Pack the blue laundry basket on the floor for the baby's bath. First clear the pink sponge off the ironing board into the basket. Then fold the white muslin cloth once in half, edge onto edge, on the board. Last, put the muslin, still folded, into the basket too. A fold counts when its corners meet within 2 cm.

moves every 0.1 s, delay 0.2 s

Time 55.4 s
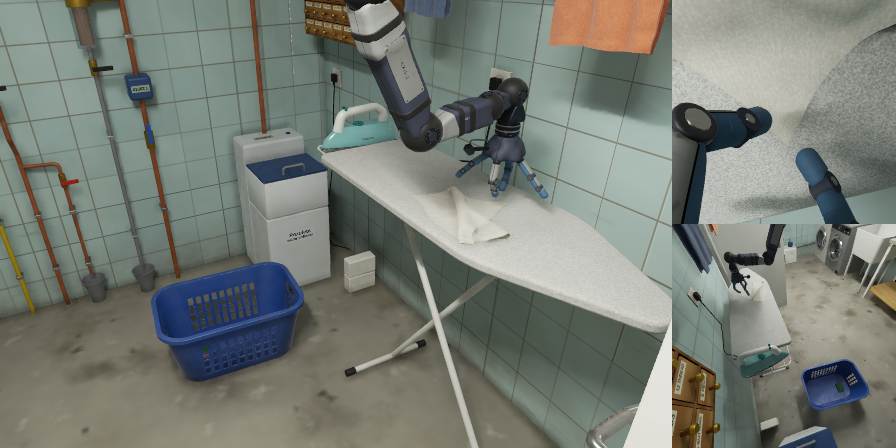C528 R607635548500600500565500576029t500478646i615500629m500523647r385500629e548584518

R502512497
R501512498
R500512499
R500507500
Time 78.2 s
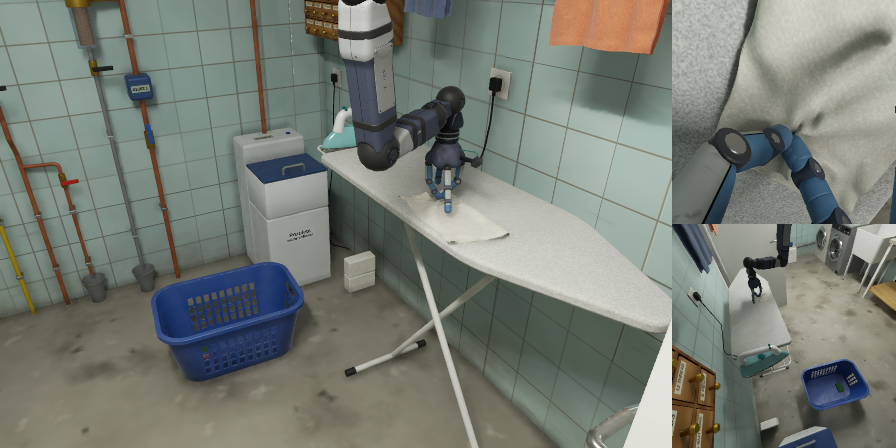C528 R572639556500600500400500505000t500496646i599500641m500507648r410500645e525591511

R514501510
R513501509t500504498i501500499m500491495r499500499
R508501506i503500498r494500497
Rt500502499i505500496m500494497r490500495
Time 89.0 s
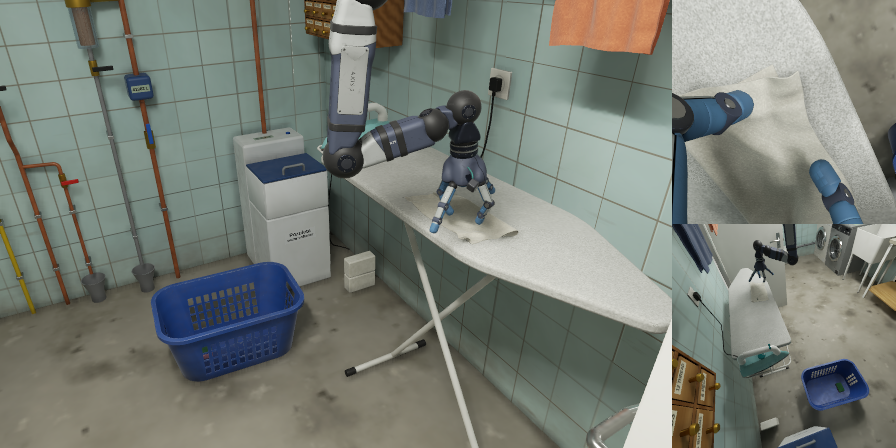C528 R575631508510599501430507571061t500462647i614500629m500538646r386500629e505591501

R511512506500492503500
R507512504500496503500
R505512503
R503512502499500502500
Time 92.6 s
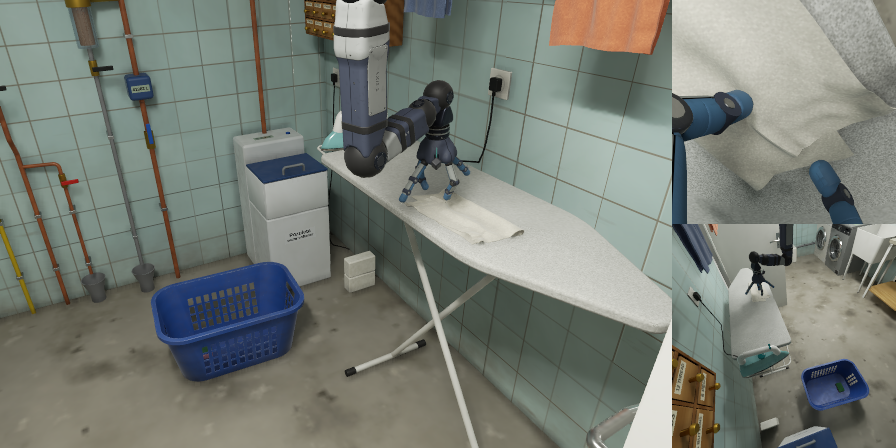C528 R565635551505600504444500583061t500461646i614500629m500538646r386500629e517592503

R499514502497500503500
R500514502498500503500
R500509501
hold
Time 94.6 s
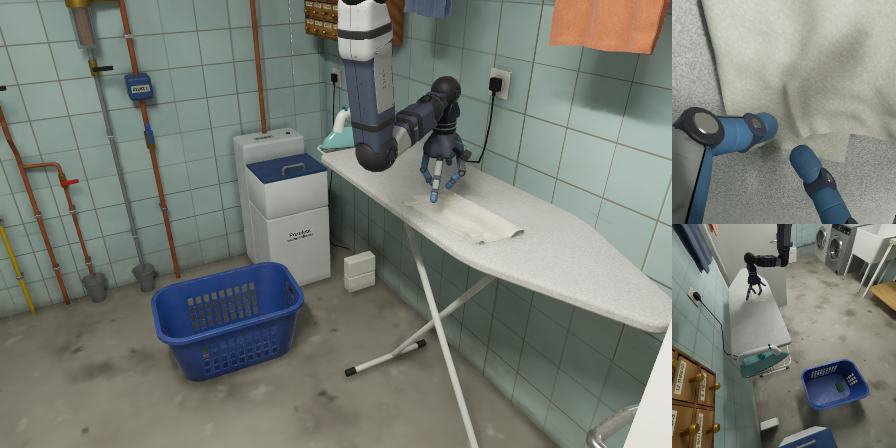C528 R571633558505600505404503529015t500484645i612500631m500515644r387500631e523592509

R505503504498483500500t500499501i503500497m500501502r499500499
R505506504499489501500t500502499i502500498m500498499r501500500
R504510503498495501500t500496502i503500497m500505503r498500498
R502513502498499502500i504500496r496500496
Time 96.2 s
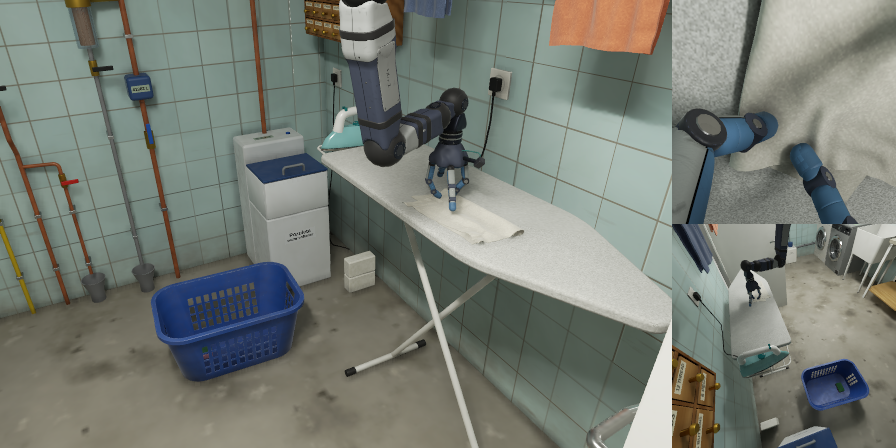C528 R575642561500600500400500505018t500483646i615500629m501517647r387500631e528590514

R508501507
R508501506m498500500
R509501506t500500501
R509501506
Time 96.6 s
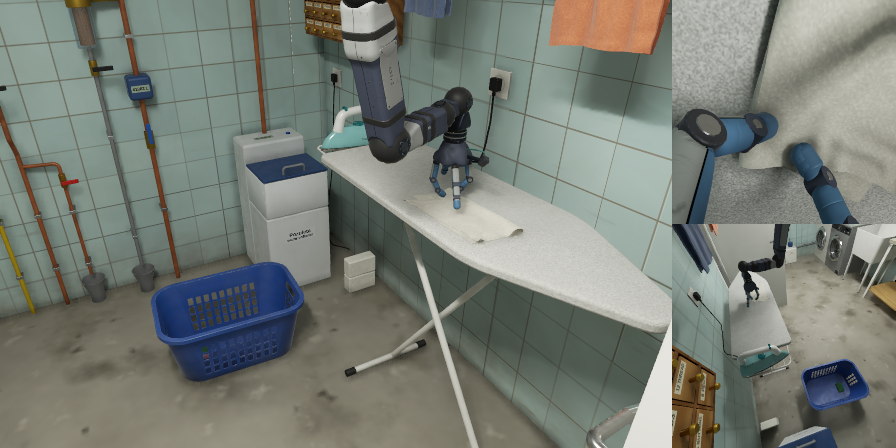C528 R578642563500600500400500505018t500483646i615500629m501517646r385500629e530590516

R509501506m498500500
R508501506
R505501504m498500500
Rt500497500
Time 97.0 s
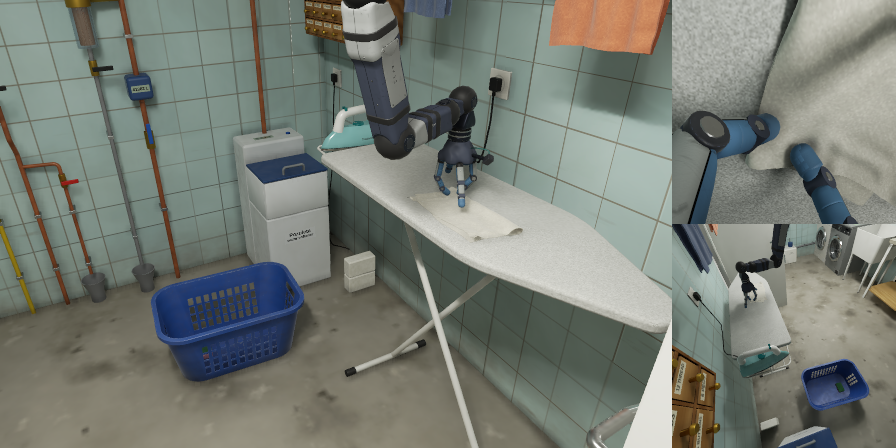C528 R582642566500600500400500505016t500485646i615500629m500517646r385500629e533588519

Rt500497501
Rt500497501
Rt500497501
hold
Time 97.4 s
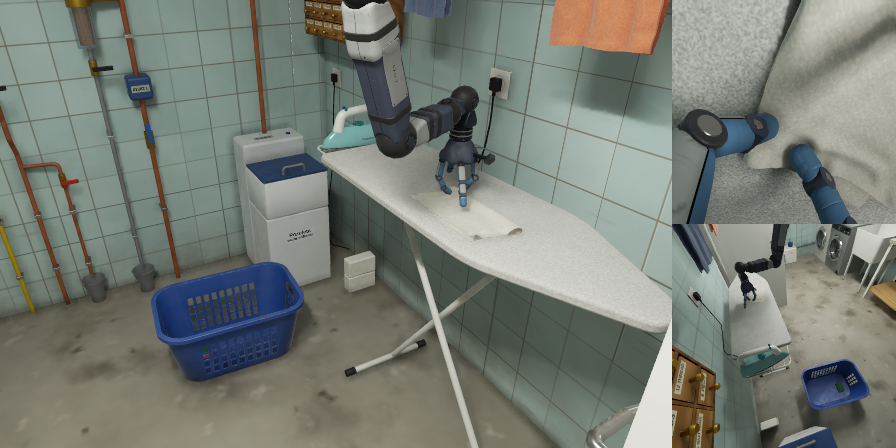C528 R582642566500600500400500505017t500484646i615500629m500517646r385500629e534588520

R501500500
R505500502m499500501
R510500504
R512500506
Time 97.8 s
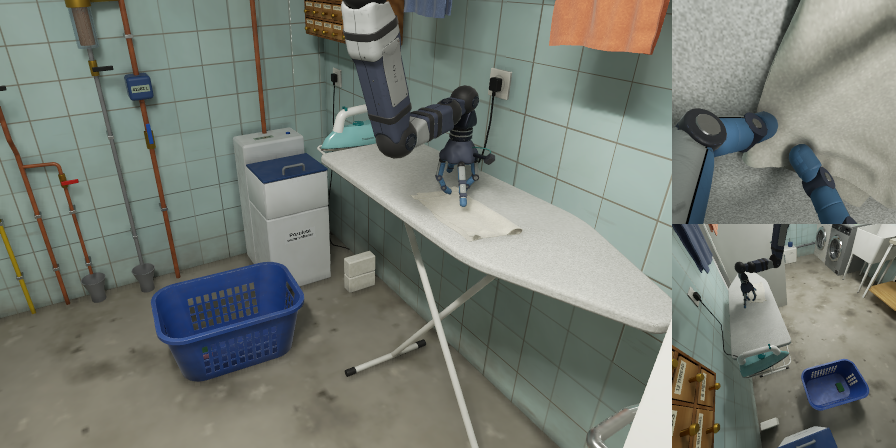C528 R583642567500600500400500505019t500483647i615500629m499517646r385500629e535588520

R511501506
R511501505t500501500m500499500
R511501504
R512501505
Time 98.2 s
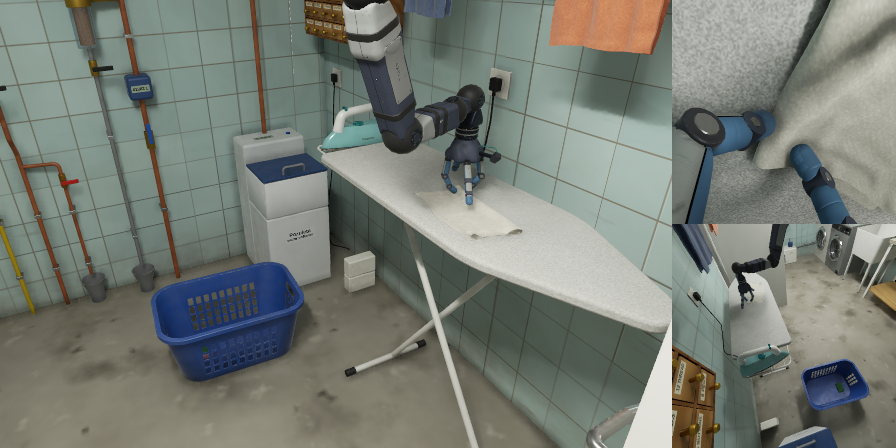C528 R588642569500600500400500505020t500481647i615500629m500517647r385500629e539586523

R511501505
R508501503
hold
hold
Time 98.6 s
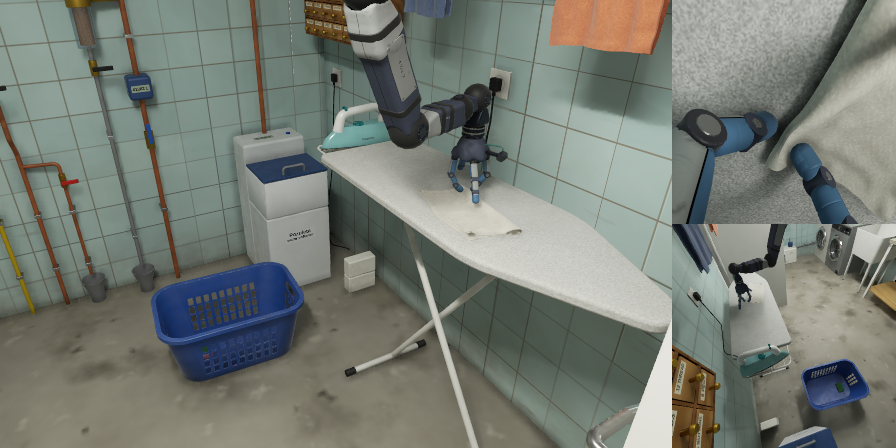C528 R592642571500600500400500505018t500483647i615500629m500517647r385500629e542584526

hold
R499488500m499499499
R498475498
R496472491502502498500
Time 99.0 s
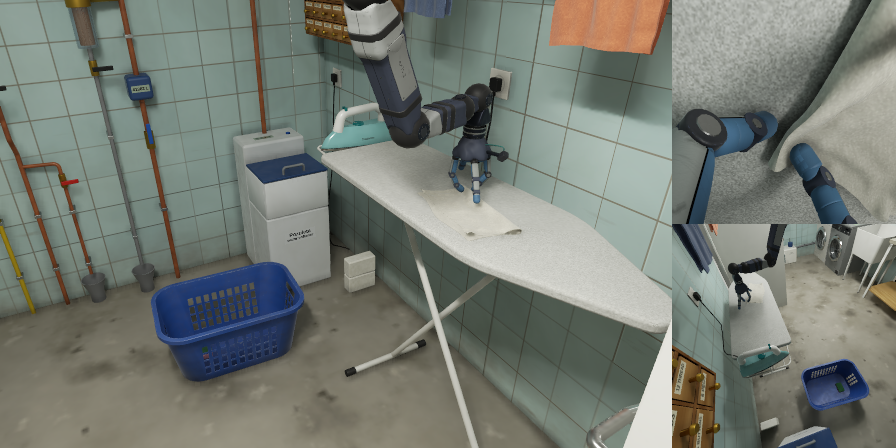C528 R592641571500600500400500505018t500483647i615500629m500517647r385500629e542584526

R492478481503504497500m501501500
R487488468503508496500
R485495458503513496500
R483499451503517497500
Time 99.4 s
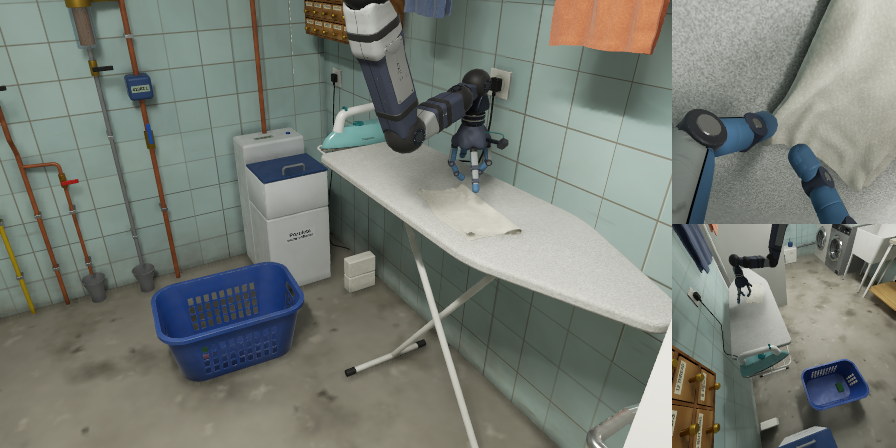C528 R589630563505600504401505511018t500482647i615500629m500517646r385500629e537588520

R483499450503518497500
R483499450502517498500
R483499450501517499500
R484498451500517500500
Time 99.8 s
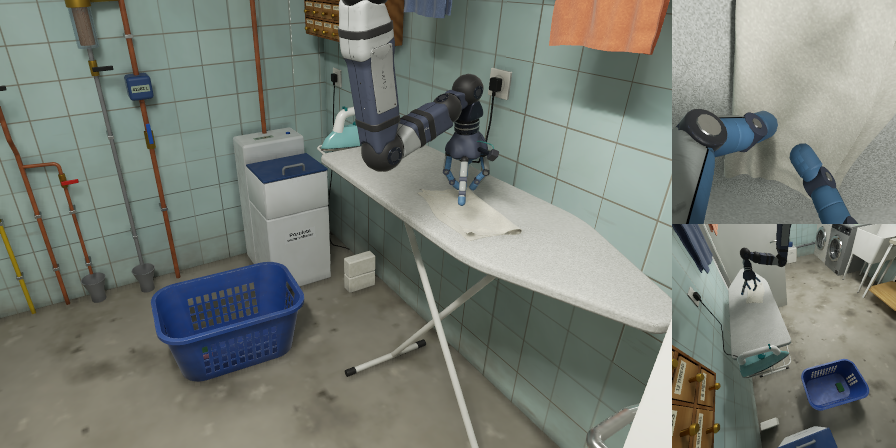C528 R583630545510599507406507533018t500482647i615500629m500517646r385500629e526591509

R483498450499518500500
R484498450499518500500
R484499453499516500500
R490500471498510500500
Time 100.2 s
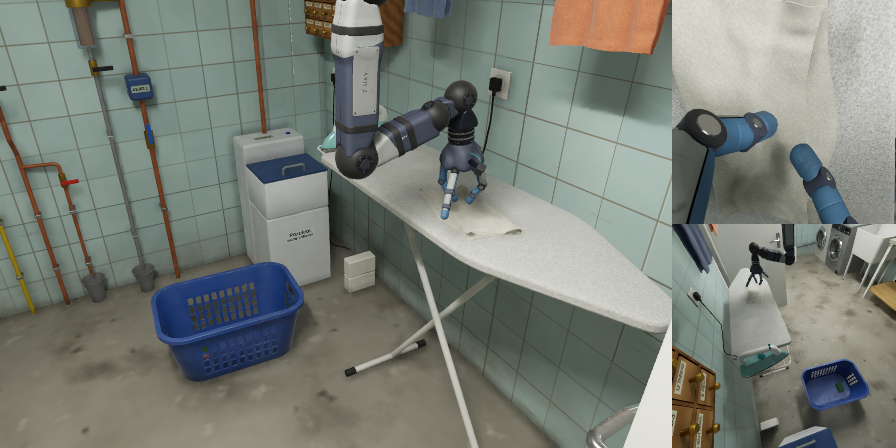C528 R575628521512599505419507559018t500482647i615500629m500517646r385500629e508592499

hold
R501500499
hold
R501501503500499501500
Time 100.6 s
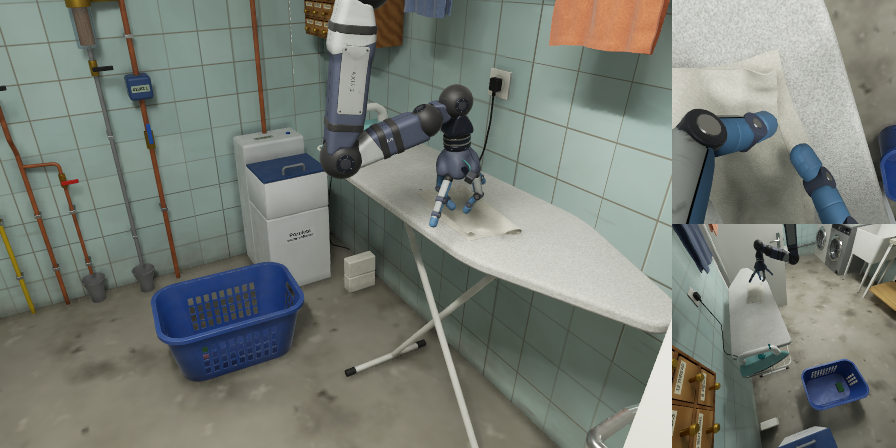C528 R572628514513599503425508566018t500482647i615500629m500517646r385500629e503591499

R502506522501496502500
R503510542501492502500
R503512551500491503500
R503512549500491504500
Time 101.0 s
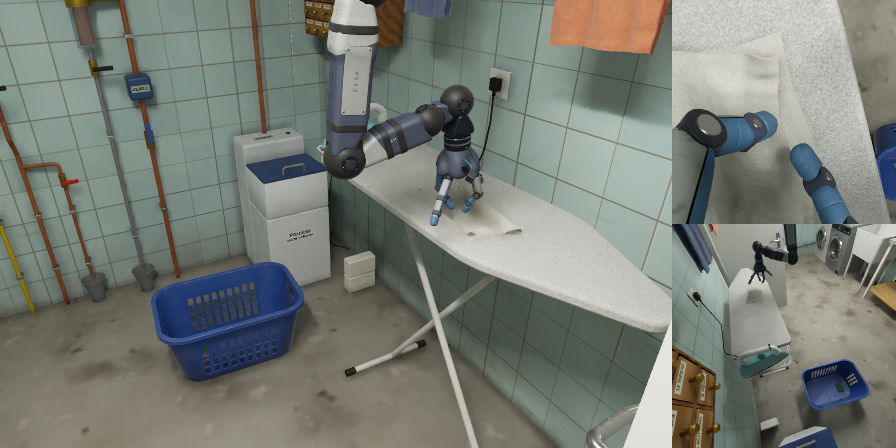C528 R573631522511599503421506561018t500482647i615500629m500517646r385500629e507592499

R502510541500492504500
R501508530500494503500
R501508519500497502500
R501509512499499502500
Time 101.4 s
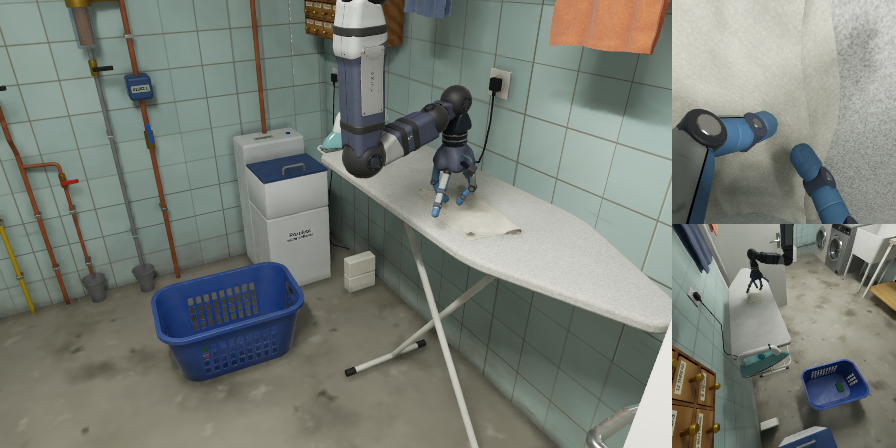C528 R574635540505600503414503552018t500482647i615500629m500517646r385500629e517592503

R500511507499500502500
R500512505499500502500
R499511501499500502500
R499508499
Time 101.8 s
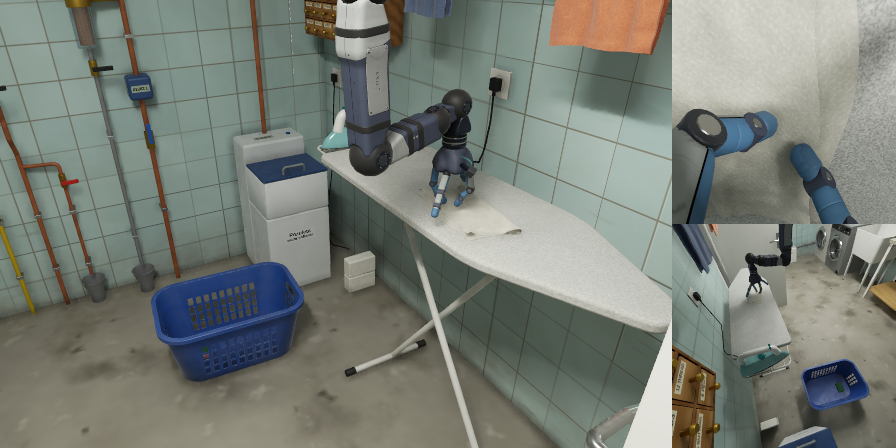C528 R574639543503600501414502551018t500482647i615500629m500517646r385500629e519592504

R497504496500500501500
R496501494500500501500
R495501492
R495501492
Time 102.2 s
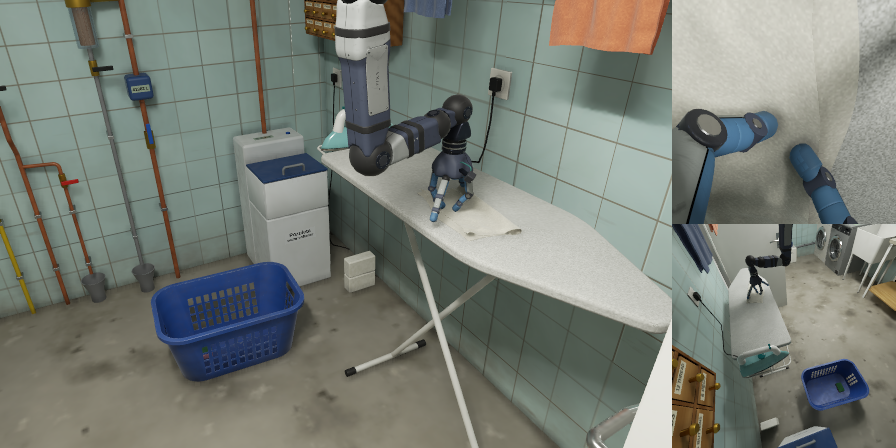C528 R573642542501600501414500551018t500483647i615500629m500517646r385500629e519592504

hold
hold
hold
hold
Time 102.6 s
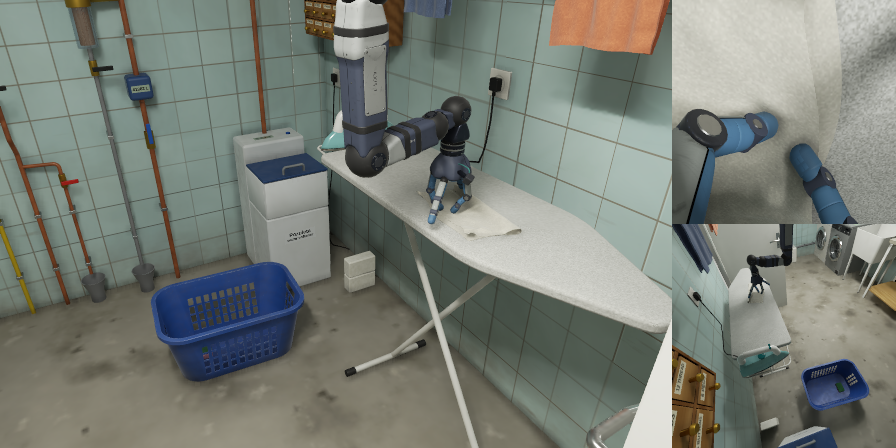C528 R572642540501600501414500551018t500483647i615500629m500517646r385500629e517592503

R500487498502500497500m500500501
R500475494504501494500
R503475483503502494500
R508481471502504495500
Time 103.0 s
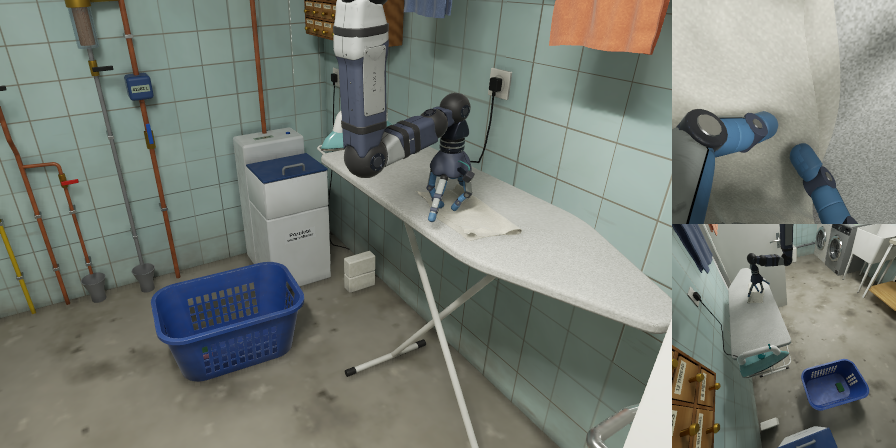C528 R572637539505600503414502551018t500483647i615500629m500517647r385500629e515592501

R512486459501507496500
R513489452500509496500
R514490449498509496500
R513491451498509496500
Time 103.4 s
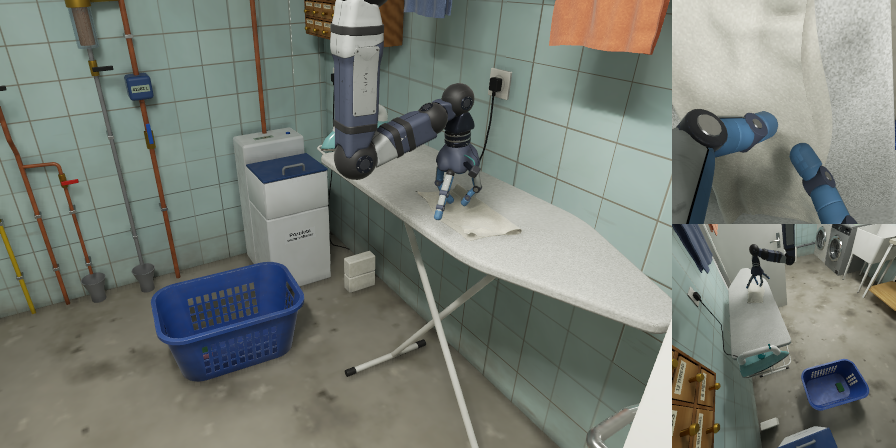C528 R576630526511599505419506558018t500483647i615500629m500517647r385500629e511592500

R509494469498506498500
R503498488
hold
hold
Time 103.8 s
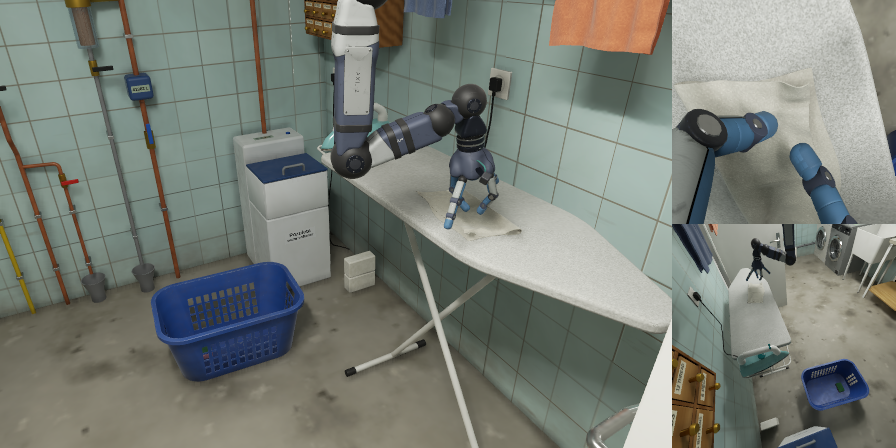C528 R580627510515599503425510565018t500483647i615500629m500517647r385500629e509592501

Rr500500501
Rt500490503i496500503m500510503r504500504
Rt500470506i487500509m500532506r514500510
Rt500450504i478500514m500553503r519500514
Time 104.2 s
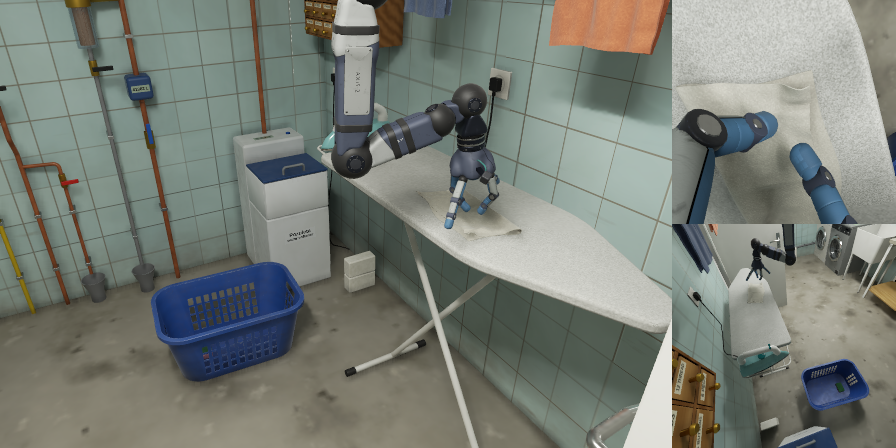C528 R580627510515599502425510565022t500481648i614500630m500519648r385500629e509592501

Rt500447498i477500514m500556497r523500513
Rt500463494i483500509m500540494
Rt500480494m500522494
Rr503500501
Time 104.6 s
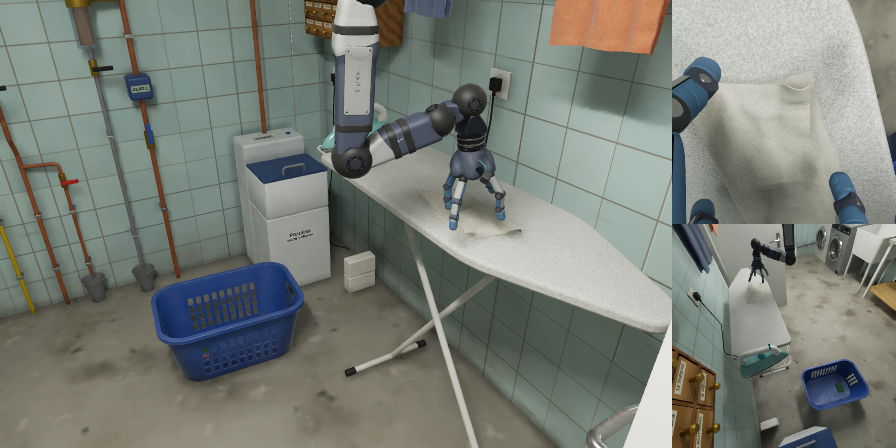C528 R580627510515599502425510565128t500427651i592500644m500572651r408500645e509592501

Rt500497499r501500500
Rt500498499
R500500500500501500500t500505500i497500500m500499500r502500500
R501502501501507500500t500509500i494500500m500495500r505500500
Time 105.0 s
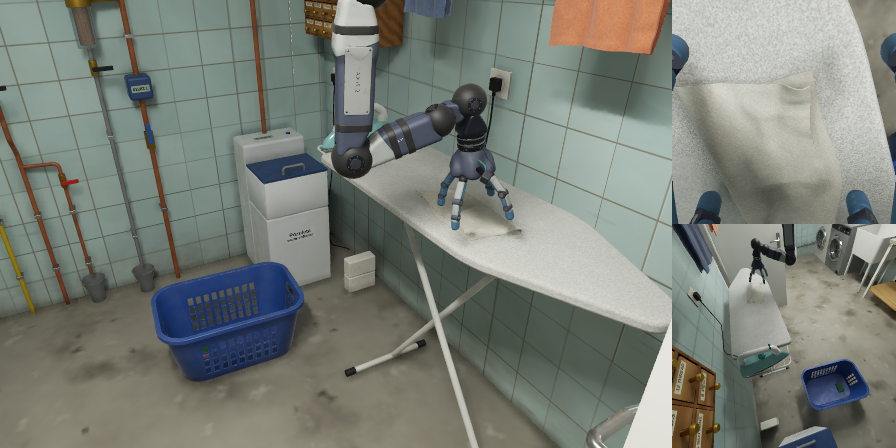C528 R580627510515599502425510565150t500414646i586500646m500586647r414500647e509592501

R501504501502513501500t500512500i491500500m500492500r508500500
R501504501502516502500t500510500i490500500m500490500r510500500
R501504501502517502500t500507500i490500500m500490500r510500500
R502504501502517501500t500505500i490500500m500490500r511500500
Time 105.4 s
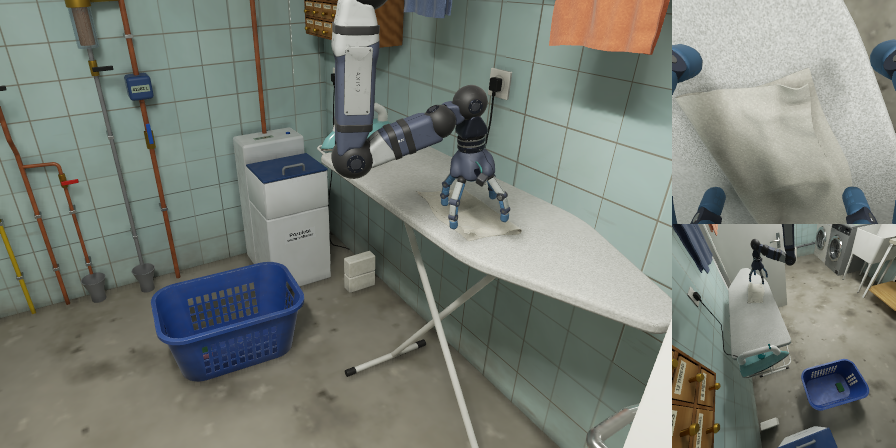C528 R580628510514599501436508577134t500427647i576500647m500577647r423500647e510592501

R501504501502517501500t500504500i489500500m500490500r511500500
R501504501502517501500t500504500i489500500m500489500r511500500
R501504501502516501500t500506500i489500500m500489500r511500500
R501505501502516501500t500507500i489500500m500489500r511500500
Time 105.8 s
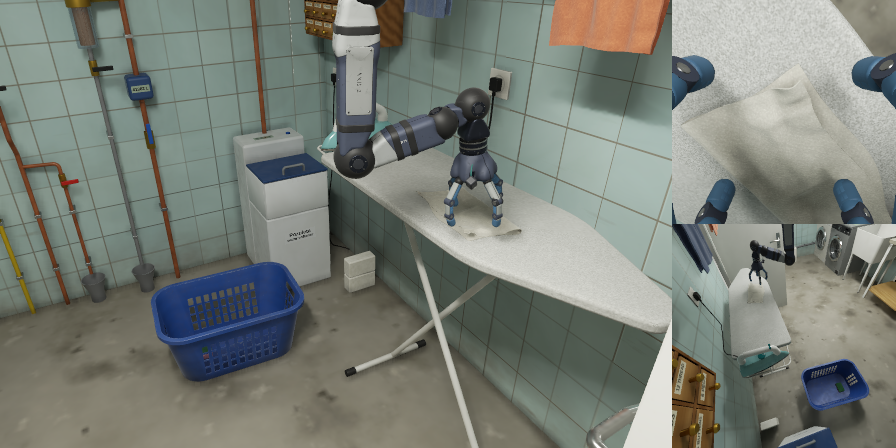C528 R581630510512599501458504591115t500433647i564500647m500565647r436500647e511592501

R501505501502517502500t500508500i488500500m500489500r511500500
R501504501502517502500t500508500i488500500m500489500r511500500
R501504501502517502500t500508500i488500500m500489500r512500500
R501504501501517503500t500508500i488500500m500489500r512500500
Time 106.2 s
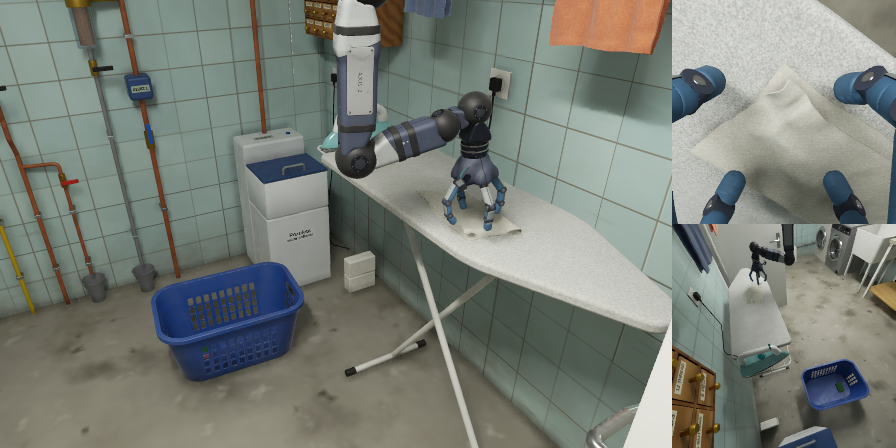C528 R581632511511599501482501598093t500442647i550500647m500552647r449500647e512592501

R501504501501516503500t500508500i488500500m500488500r512500500
R501504501501516503500t500509500i488500500m500488500r512500500
R500504501501516503500t500510500i493500500m500488500r511500500
R502502501500510502500t500511500i495500500m500494500r506500500
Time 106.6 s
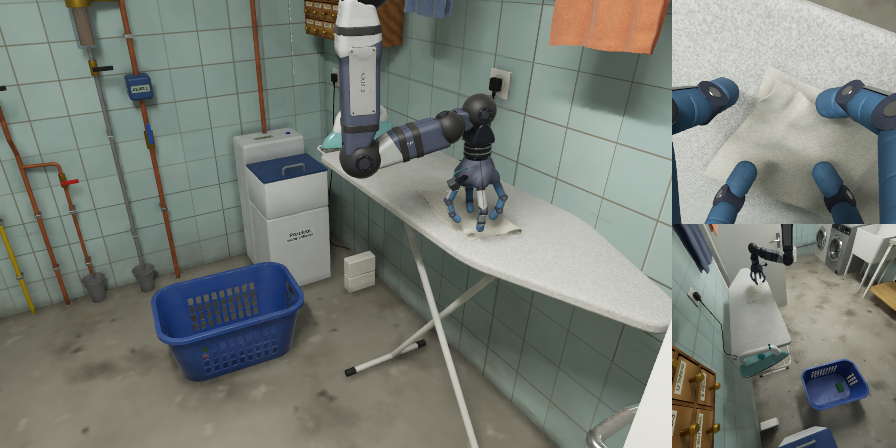C528 R581634511507600501503499600072t500451647i538500647m500540647r461500647e514592502

Rt500511500i496500500m500495500r504500500
Rt500511500
Rt500503499i493500498m500492498r507500498
Rt500501500i499500500m500499500r501500500
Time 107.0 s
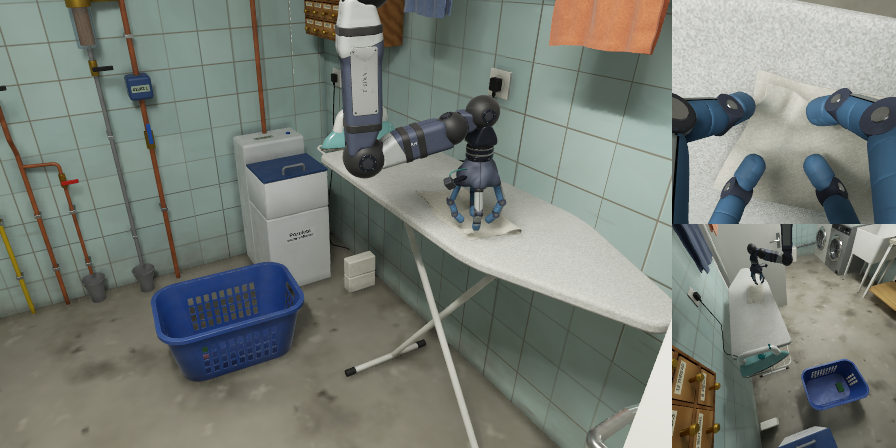C528 R582635511505600500515499599048t500467647i530500647m500531647r470500647e516592502

Rt500502500m500501500
hold
hold
Rr499500500
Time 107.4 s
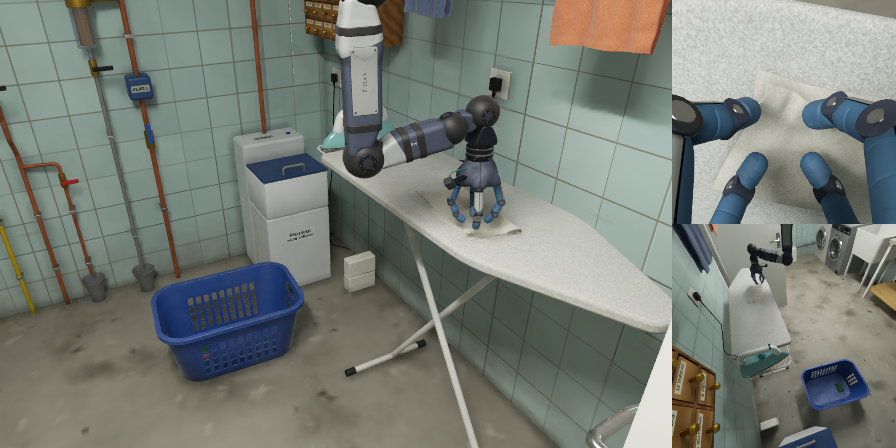C528 R582635511505600500515499599044t500469647i528500646m500529647r472500647e516592502

hold
hold
R499507501500500502500
R499514501500500503500
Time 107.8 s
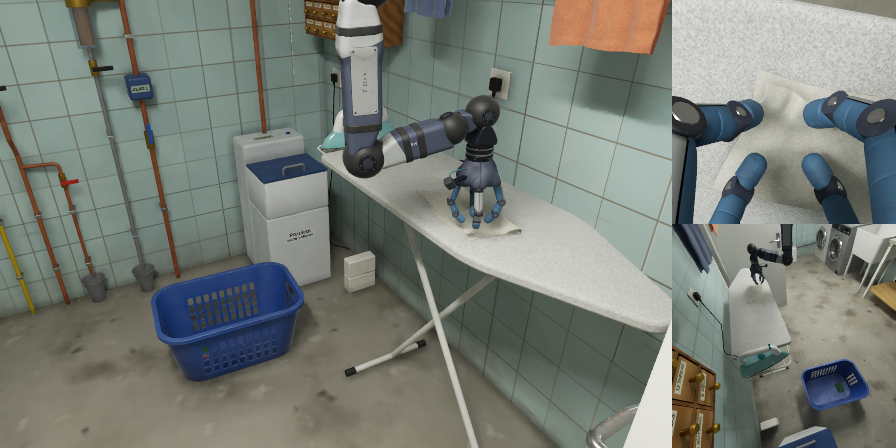C528 R582635511505600500515499599043t500470647i529500647m500530647r471500647e515592502

R500514501500500502500
R500511501500500502500
R500509500
R500508500
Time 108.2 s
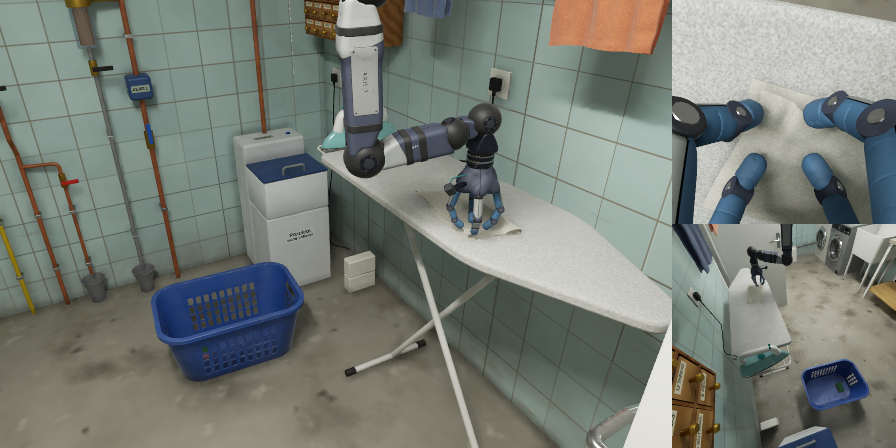C528 R581640512501600500515500599043t500470647i529500647m500530647r470500647e516592502

R499505500
hold
hold
Rt500504500i497500500m500496500r504500500
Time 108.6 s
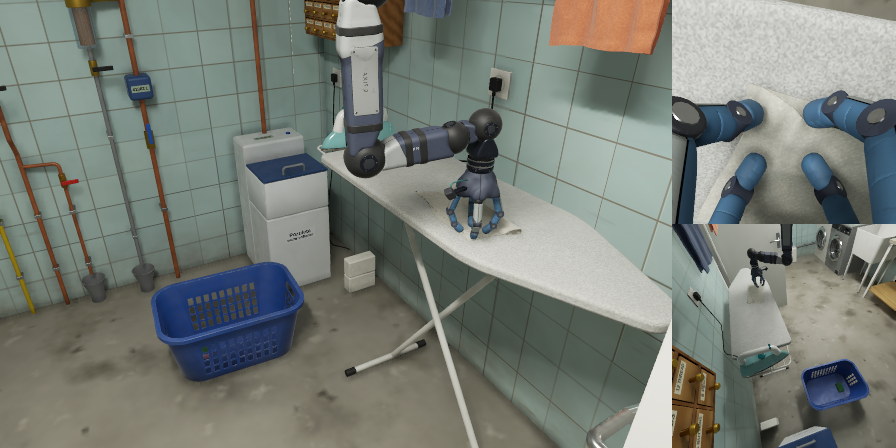C528 R581642512501600500515500599043t500470647i529500647m500529647r471500647e516592502

Rt500505500i495500500m500495500r505500500
Rt500505500m500495500r505500500
Rt500505500i495500500m500495500r505500500
Rt500505500i495500500m500495500r505500500
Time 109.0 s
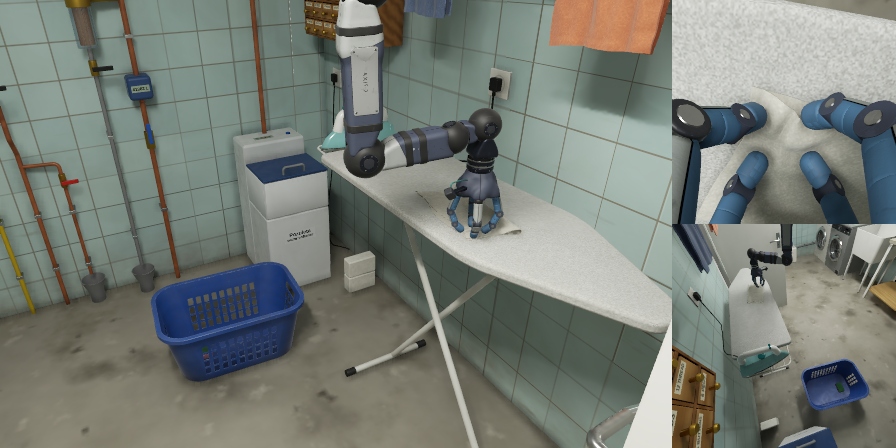C528 R581642512501600500515500599037t500474647i526500647m500527647r473500647e516592502

Rt500505500i495500500m500494500r505500500
Rt500505500i494500500m500494500r506500500
Rt500505500i494500500m500494500r506500500
Rt500505500i494500500m500494500r506500500
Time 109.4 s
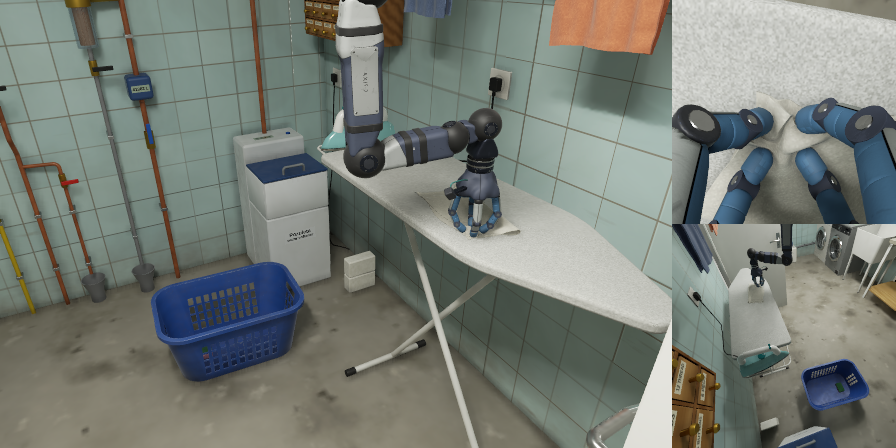C528 R581642512501600500515500599025t500480647i521500647m500521647r479500647e516592502

Rt500506500i494500500m500494500r506500500
Rt500506499i494500499m500493499r506500499
R499502499499500501500t500506499i493500499m500493499r506500499
Rt500506499i493500499m500493499r506500499
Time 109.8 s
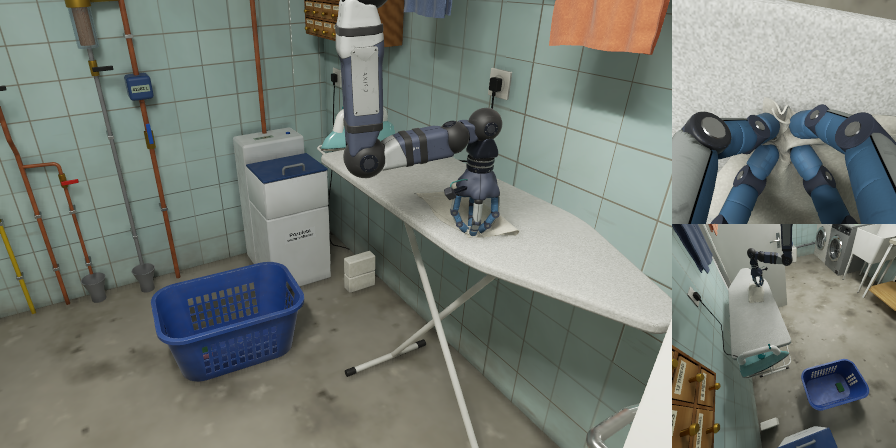C528 R581642512501600500515499599013t500486647i515500647m500516647r485500647e516592502

Rt500505500m500496500r505500500
Rt500505500i498500499m500499499r506500500
R499503499t500502499r507500499
Rt500504497i494500497m500494497r506500497
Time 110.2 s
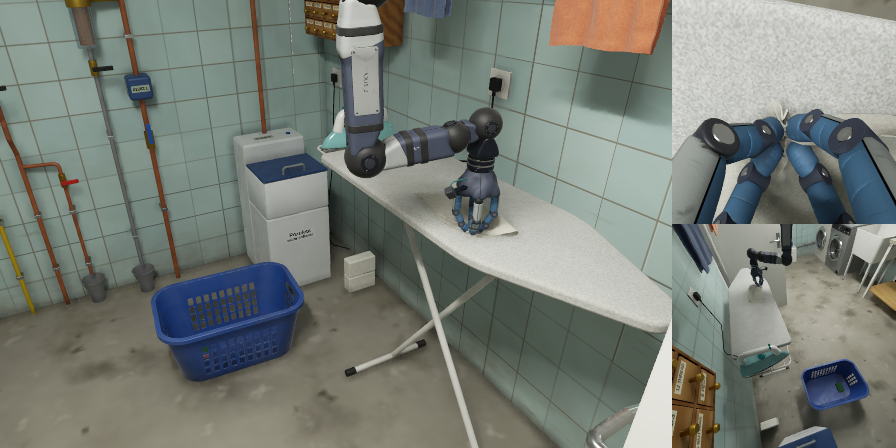C528 R581641512500600500515500599009t500489648i513500648m500514648r488500648e516592502

Rt500508496i488499495m500489496r510500495
Rt500510495i486500493m499486494r512500493
hold
hold
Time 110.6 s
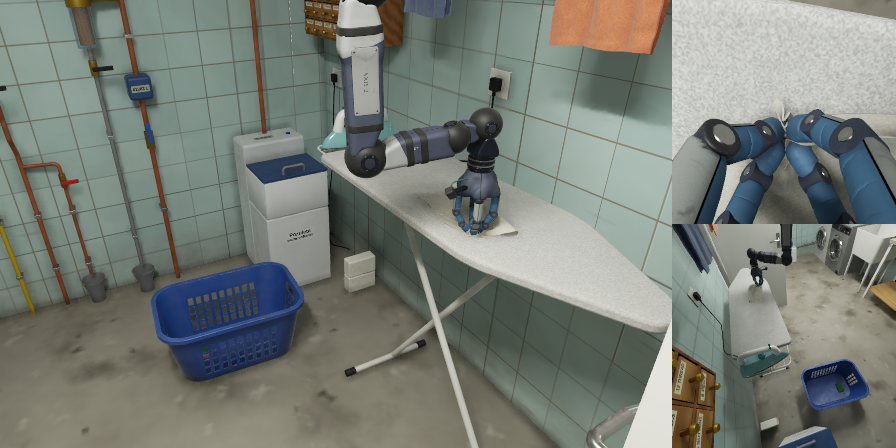C528 R582642512500600500515500599006t500490647i512500648m500512647r489501648e516592502

hold
R498498500500500500500t500513493i482500490m500483491r517499490
R498494500501500498500t500515491i478500487m500479488r521499487
R499491501501500497500t500515491
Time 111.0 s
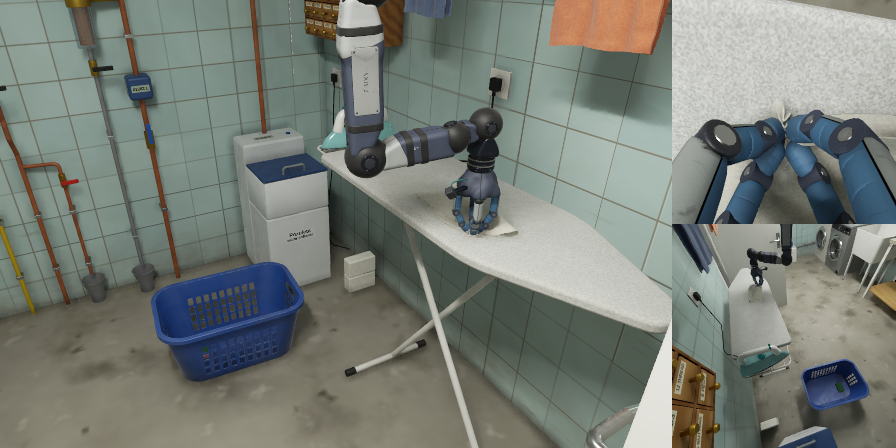C528 R581641512500600500515500599006t500490647i512500647m500512647r490501647e516592502

R500488502501500496500i478500487
R501484503501500494500
R501480505501500493500
R502477507501500493500
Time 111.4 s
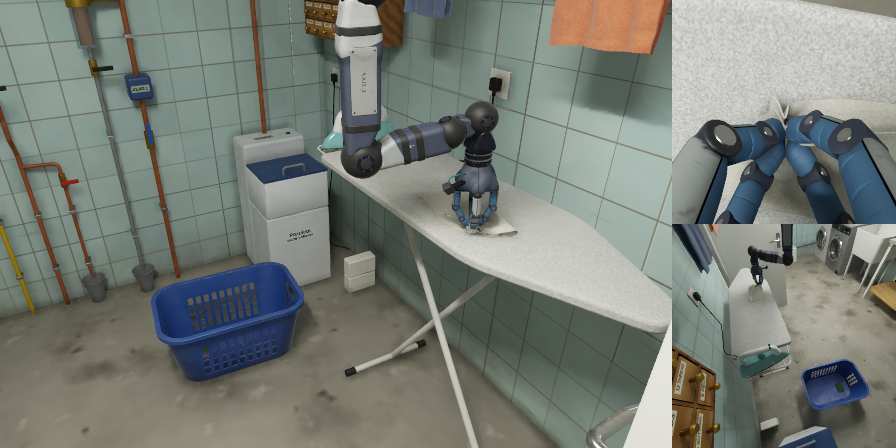C528 R581636512507600501515498599005t500490647i512500647m500512647r490501647e514592502

R502477507501500494500
R501485504501500497500
hold
hold
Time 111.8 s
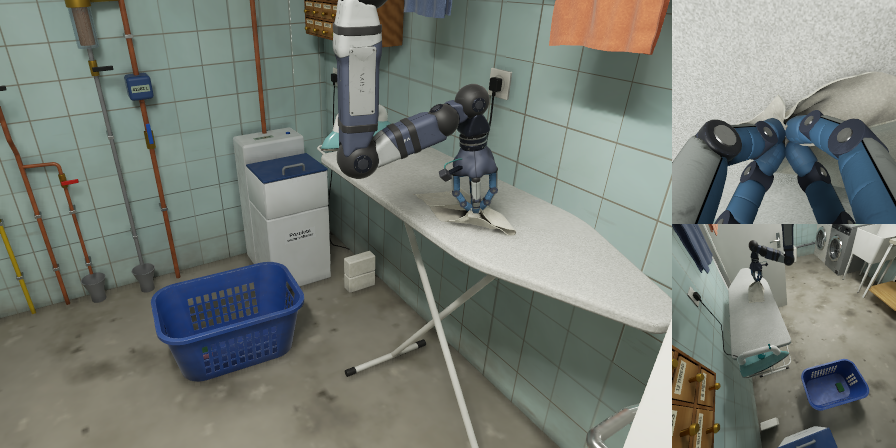C528 R582627515515599502515495599005t500490647i512500647m500512647r490501647e512592501

hold
R500500500
hold
hold
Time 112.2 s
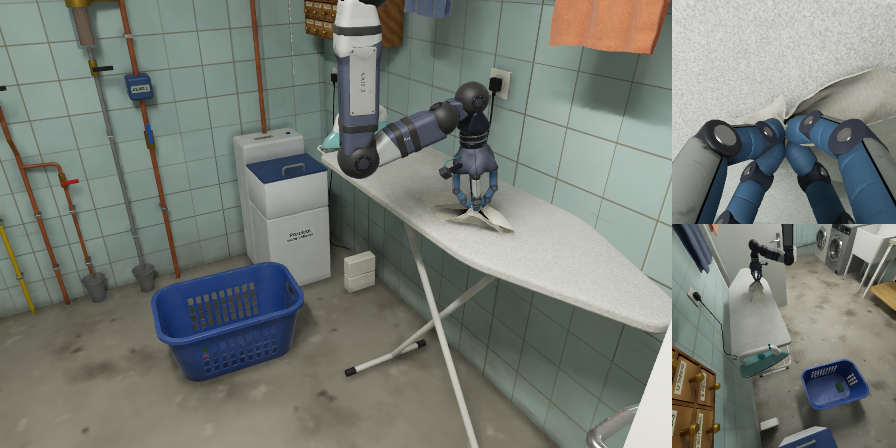C528 R582627515515599503515495599005t500490647i512500647m500512647r490501647e513592501

hold
hold
hold
hold
